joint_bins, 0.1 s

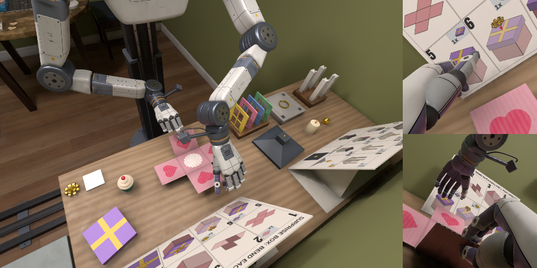R joints 0 25 -71 98 -81 -71 110, 389 -49 66, 73 6 -68, 68 -9 72, 0, tips 14 41 124, 23 51 125, 7 52 125, -10 43 55, -22 42 51. L joints 53 11 -82 73 19 -67 75, 607 -14 82, 0 0 -100, -100 -3 0, 0, tips 65 -96 80, 23 -80 105, 4 -84 111, -14 -78 106, -32 -68 91. Torso joints 842. Camera 796 -249 687, -48 36 -80, 50 86 8

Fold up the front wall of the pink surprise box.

128 128 128 128 128 128 128 0 128 128 128 128 128 128 128 128 128 128 128 128 128 128 128 125 125 127 121 125 133 127 0 128 128 128 128 128 128 128 128 128 128 128 128 128 128 128 128
